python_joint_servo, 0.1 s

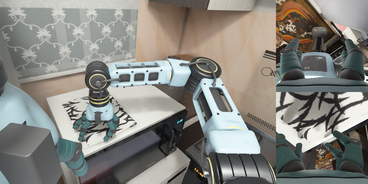R joints -14 107 19 108 -73 89 10, 410 -407 34, -1 0 -100, -98 -22 1, 111, tips 19 -92 115, 19 35 131, -19 16 131, -19 -67 131. L joints 155 -4 -111 64 -22 102 -28, 343 -65 282, 0 0 -100, 0 -100 0, 112, tips 19 66 131, 19 -66 131, -19 -66 131, -19 66 131. Torso joints 838. Camera 254 -27 458, 10 -85 -53, -98 -16 7
right.servo_j([-0.242, 1.869, 0.325, 1.884, -1.273, 1.554, 0.175])
right.gripper.move(0.111)
right.move_thumb(0.019, -0.092, 0.115)
right.move_index(0.019, 0.035, 0.131)
right.move_middle(-0.019, 0.016, 0.131)
right.move_ring(-0.019, -0.067, 0.131)
left.servo_j([2.702, -0.065, -1.942, 1.121, -0.391, 1.776, -0.484])
left.gripper.move(0.112)
left.move_thumb(0.019, 0.066, 0.131)
left.move_index(0.019, -0.066, 0.131)
left.move_middle(-0.019, -0.066, 0.131)
left.move_ring(-0.019, 0.066, 0.131)
torso.move(0.838)

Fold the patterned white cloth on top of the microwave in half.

right.servo_j([-0.367, 2.014, 0.359, 1.739, -1.176, 1.461, 0.492])
right.gripper.move(0.110)
right.move_index(0.019, 0.034, 0.131)
right.move_middle(-0.019, 0.015, 0.131)
right.move_ring(-0.019, -0.066, 0.131)
left.servo_j([2.701, -0.067, -1.943, 1.119, -0.392, 1.776, -0.485])
